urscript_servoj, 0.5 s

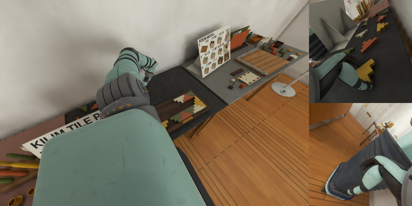R joints 51 64 -78 115 129 -95 -83, 253 -232 65, 0 0 -100, -98 22 0, 65, tips 13 1 105, 18 78 105, 3 78 105. L joints 24 79 -68 50 -99 105 -17, 173 639 16, -16 15 -98, 69 73 0, 49, tips 13 -5 105, 18 -67 106, 4 -67 106. Torso joints 317. Base. Head 66 54. Camera 49 67 635, 19 54 -82, 91 -41 -5
servoj([0.8875, 1.1145, -1.3549, 2.0062, 2.2434, -1.6628, -1.4473]) # right
rq_move(50) # right
set_thumb([0.013, 0.001, 0.105]) # right
set_index([0.018, 0.078, 0.105]) # right
set_middle([0.003, 0.078, 0.105]) # right
servoj([0.4215, 1.3771, -1.1869, 0.8716, -1.7223, 1.8358, -0.2942]) # left
rq_move(99) # left
set_thumb([0.013, -0.005, 0.105]) # left
set_index([0.018, -0.067, 0.106]) # left
set_middle([0.004, -0.067, 0.106]) # left
set_torso([0.317])
set_base([0.000, 0.000, 0.0000])
set_head([1.1513, 0.9437])

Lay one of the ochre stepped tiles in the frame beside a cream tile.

servoj([0.8869, 1.1157, -1.3546, 2.0075, 2.2427, -1.6622, -1.4478]) # right
rq_move(51) # right
servoj([0.3558, 1.5093, -1.1118, 1.0263, -1.5921, 1.8189, -0.2541]) # left
rq_move(153) # left
set_thumb([0.015, -0.041, 0.097]) # left
set_index([0.017, -0.044, 0.100]) # left
set_middle([0.003, -0.055, 0.102]) # left
